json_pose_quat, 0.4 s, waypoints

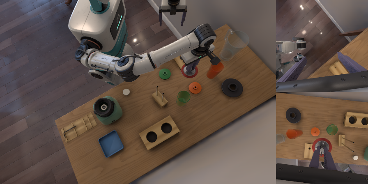R 570 -171 292, 0 0 -100, -75 -66 0, 15. L 412 171 176, 0 0 -100, 98 19 0, 122. Base. Camera 497 -573 1067, -18 27 -95, 96 26 -11
{"right": {"position": [0.570, -0.171, 0.292], "rotation": [0.001, 0.912, -0.411, -0.002], "gripper": 0.015}, "left": {"position": [0.412, 0.171, 0.176], "rotation": [0.001, 0.638, 0.770, 0.000], "gripper": 0.122}, "base": [0.000, 0.000, 0.000]}

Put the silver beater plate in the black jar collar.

{"right": {"gripper": 0.000}, "base": [0.003, 0.000, -0.046]}
